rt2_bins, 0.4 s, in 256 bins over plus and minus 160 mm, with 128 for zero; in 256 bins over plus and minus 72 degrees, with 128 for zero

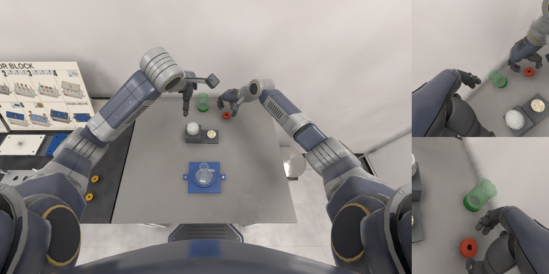R 614 -100 60, 0 0 -100, 70 71 0, 53, tips 15 12 124, 24 80 125, 6 81 125, -10 40 66, -21 39 60. L 506 55 257, 0 0 -100, -99 17 0, 96, tips 15 12 123, 23 -106 124, 6 -106 125, -10 -40 66, -21 -39 59. Base. Head 0 60. Camera 102 0 704, 50 0 -87, 0 -100 0

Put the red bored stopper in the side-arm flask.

0 130 127 126 128 128 128 114 128 128 128 128 128 128 128 128 128 128 128 128 128 128 128 128 128 128 128 128 128 0 128 128 128 128 128 128 128 128 128 128 128 128 128 128 128 128 128 128 128 128
